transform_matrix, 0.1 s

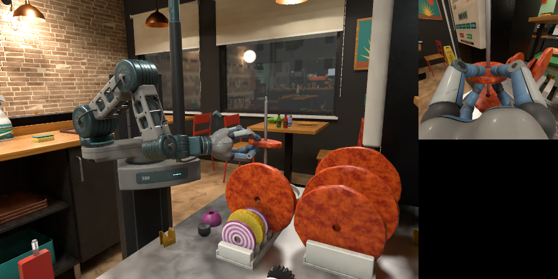R 302 338 194, 3 100 -3, 71 -4 -71, 20, tips 0 -19 154, 19 0 155, 0 20 156, -20 0 156. Base. Camera 1122 -96 382, -93 31 -19, 32 95 -3
matrix: 0.709 0.705 0.029 0.302 -0.001 -0.039 0.999 0.338 0.706 -0.708 -0.027 0.194; gripper: 0.020; thumb: 0.000 -0.019 0.154; index: 0.019 0.000 0.155; middle: 0.000 0.020 0.156; ring: -0.020 0.000 0.156
base: 0.000 0.000 0.000

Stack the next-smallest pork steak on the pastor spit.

matrix: 0.709 0.705 0.029 0.302 0.013 -0.053 0.999 0.337 0.705 -0.707 -0.047 0.148; gripper: 0.005; thumb: 0.000 0.003 0.142; index: -0.017 0.002 0.129; middle: -0.002 -0.022 0.121; ring: 0.020 0.002 0.125
base: 0.000 0.000 0.001
